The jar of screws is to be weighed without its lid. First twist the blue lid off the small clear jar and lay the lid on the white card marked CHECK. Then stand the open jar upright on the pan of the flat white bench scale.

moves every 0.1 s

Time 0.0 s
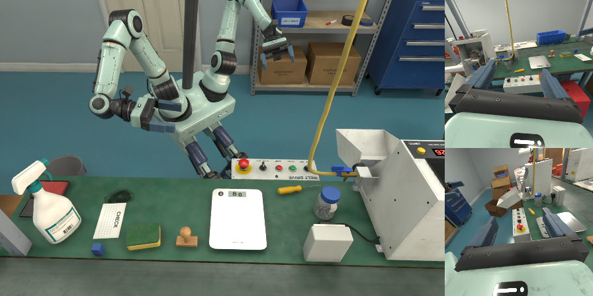C543 R464635427599512492492502400094e417590495 L550627500499508400405531503094e513598618

hold
R500498500 L500498500
R500494500e499494500 L500494500e498493498
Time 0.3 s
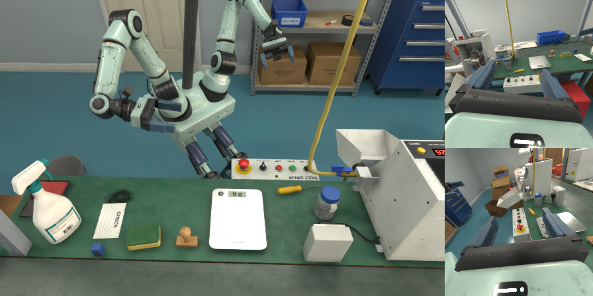C543 R464635427599512492492502400094e417590495 L550627500499508400405531503094e513598618

R500487500e499488500 L500487500e497485497
R500480500e499480500 L500480500e497477496
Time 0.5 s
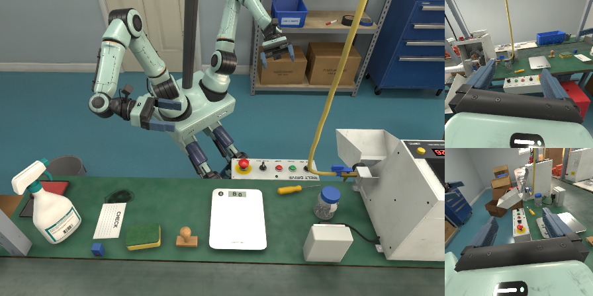C543 R464633427599512492492501400094e417588495 L550625500499508400405531503094e512596618

R500473500e498475501 L500473500e496473497
R500467499e498473503 L500467500e495471498
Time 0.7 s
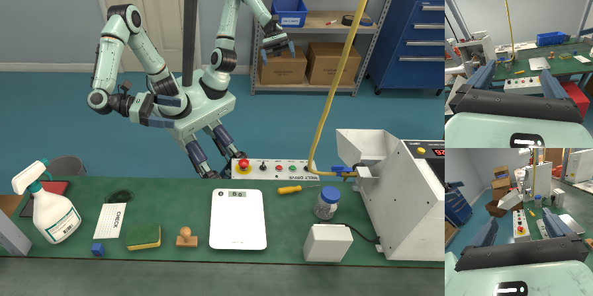C543 R464630427599512492492502400094e417585496 L550622500499508400405531503094e512592618

R500466499e498472503 L501466500e495471498
R501468499e499472502 L501467499e496472498
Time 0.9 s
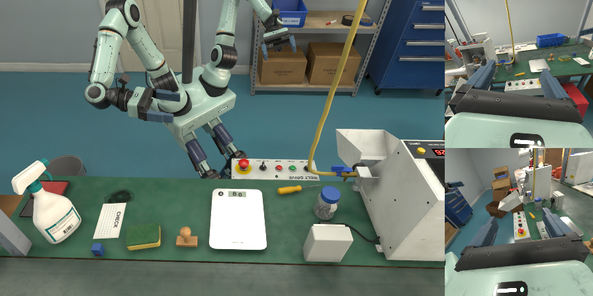C543 R464624427599512492492502400094e416580496 L550616500499508400405531503094e511587617

R501470500e499473501 L500470499e497472498
R501470500e500472501 L500471499e498473498
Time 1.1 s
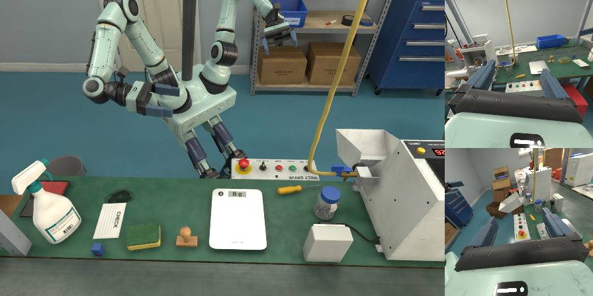C543 R464619427599512492492501400094e416576496 L551611500499508400405531503094e510583617

R500470500e500472501 L500470500e498473499
R500471500e501472500 L501471500e498472499
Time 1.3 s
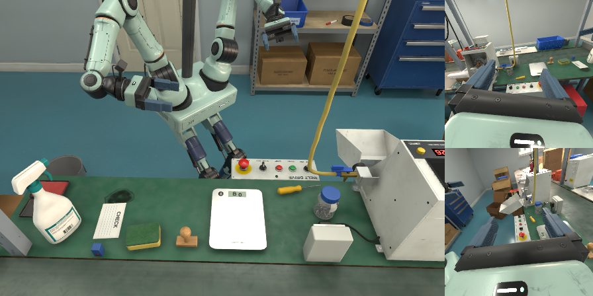C543 R464615427599512492492502400094e416572497 L551606500499508400405531503094e510579617

R501471500e501471499 L501471500e498472498
R501471499e501471499 L501471499e498471498
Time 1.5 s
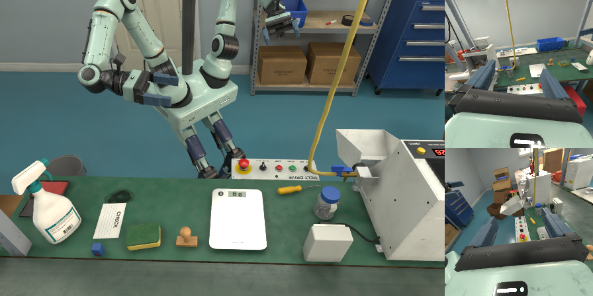C543 R464610427599512492492502400094e416567497 L551602500499508400405531503094e510575617

R501470499e501470499 L501470499e498472498
R501471499e502470498 L500470499e499472498
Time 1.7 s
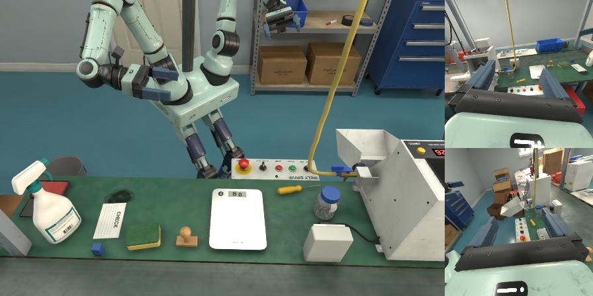C543 R464605427599512492492502400094e417563497 L551597500499508400405531503094e509570616

R501470499e503469498 L500470499499500499500e498472498
R500471499499500499500e503469497 L500471499e498472498
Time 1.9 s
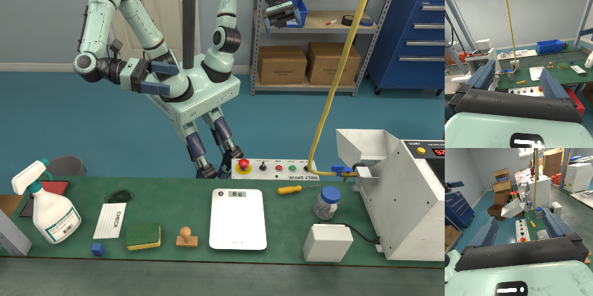C543 R464601427599512492492502400094e417558496 L551592500499507400405531503094e509566616

R500471499e504469497 L501472499e497473497
R500473500e504470497 L501473500500500500500e496474497
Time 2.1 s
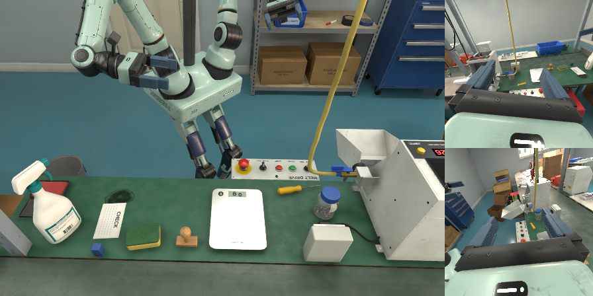C543 R464596427599511492492501400094e417553496 L551588500499507400405532503094e509561616

R500476500500500500500e505470496 L501474499e495475494
R500481501e506472495 L502477498e497477493
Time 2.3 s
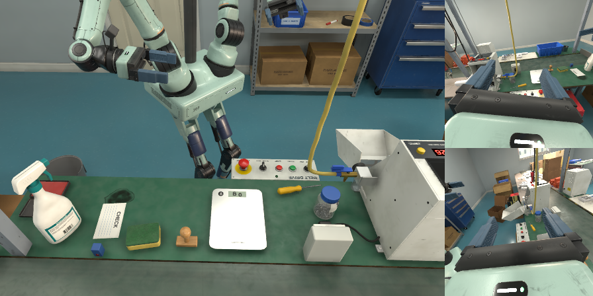C543 R464592427599511492492501400094e418548496 L551584500499507400405531503094e508558615

R499488501501500501500e505480496 L503483497500500499500e499484494
L503491497
